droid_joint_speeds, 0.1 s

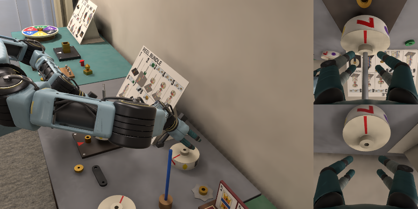R joints 93 61 -122 100 36 -41 -9, 600 -335 105, 68 -9 -73, 14 99 0, 55, tips 18 -36 131, 19 36 131, -19 35 131, -19 -35 131. L joints 63 21 -96 118 17 -84 -4, 432 -37 114, 66 -19 -73, 28 96 0, 48, tips 19 33 131, 19 -32 131, -19 -31 131, -19 32 131. Torso joints 783. Base. Camera -70 -842 768, 59 61 -53, 74 -67 5

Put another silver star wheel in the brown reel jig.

[0.04, 0.02, 0.00, 0.02, 0.05, -0.02, -0.04, 0.51, 0.000, 0.000, 0.000, 0.000, 0.000, 0.000, 0.000, 0.000, 0.000, 0.000, 0.000, 0.000, 0.17, 0.09, 0.10, 0.60, 0.22, -0.48, 0.11, 0.54, 0.000, 0.000, 0.000, 0.000, 0.000, 0.000, 0.000, 0.000, 0.000, 0.000, 0.000, 0.000, -0.015, 0.000, 0.000, 0.00]
